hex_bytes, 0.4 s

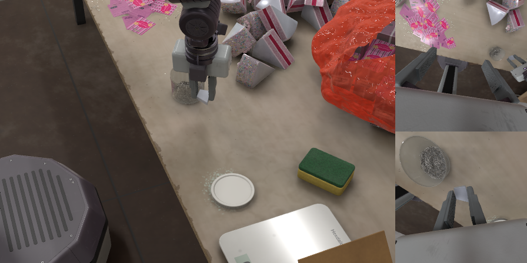R 8 908 1021, 3 99 11, 98 0 -21, 25. L -72 673 1328, 0 100 0, 36 0 -93, 104. Camera 964, 0 70 71, 100 1 0

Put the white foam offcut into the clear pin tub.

A3469169880E81D803CAF800800800800800800000
